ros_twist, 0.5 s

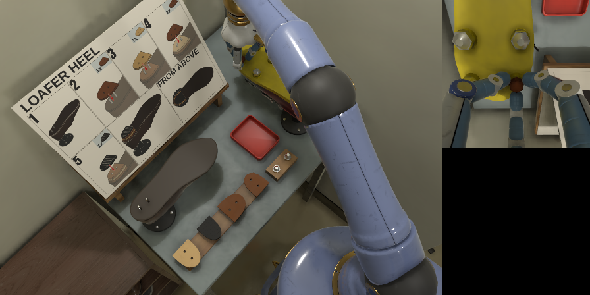R 617 -228 155, -1 0 -100, 51 86 0, 19, tips 0 -17 147, 15 9 147, -16 9 147. Base. Camera 206 227 1008, 30 -26 -92, -74 -68 -5

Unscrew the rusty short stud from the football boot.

twist: {linear: {x: 0.000, y: 0.000, z: 0.000}, angular: {x: 0.00, y: 0.00, z: 0.00}}
gripper: {position: 0.016}
thumb: {thumb_x: 0.000, thumb_y: 0.011, thumb_z: 0.000}
index: {index_x: -0.008, index_y: -0.004, index_z: 0.000}
middle: {middle_x: 0.008, middle_y: -0.006, middle_z: 0.000}
cmd_vel: {linear: {x: 0.000, y: 0.000}, angular: {z: 0.000}}
